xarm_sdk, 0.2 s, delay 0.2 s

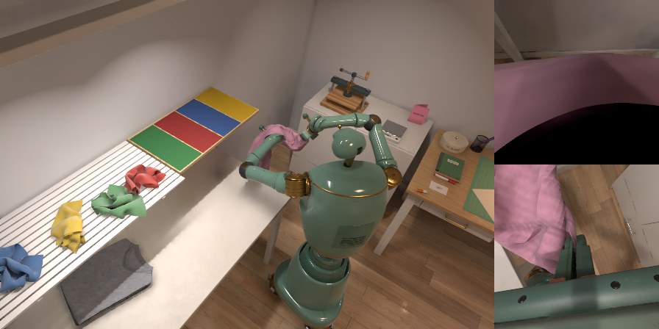R 522 65 1014, 46 7 -89, 54 -82 22, 3. L 671 276 867, 62 22 -75, 46 -88 11, 33. Base. Camera -927 742 2302, 69 -17 -70, -16 -98 8
right.set_servo_cartesian([521.6, 65.0, 1013.8, 166.3, -24.3, 39.1])
right.set_gripper_position(21)
left.set_servo_cartesian([670.5, 275.9, 867.2, 171.8, -40.3, 32.6])
left.set_gripper_position(253)
base.move(0.0, 0.0, 0.0)

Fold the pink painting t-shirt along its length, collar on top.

right.set_servo_cartesian([525.3, 63.9, 1023.6, 165.9, -25.1, 39.4])
right.set_gripper_position(34)
left.set_servo_cartesian([668.8, 276.6, 867.5, 172.2, -39.6, 32.3])
base.move(-0.1, 0.0, 0.0)
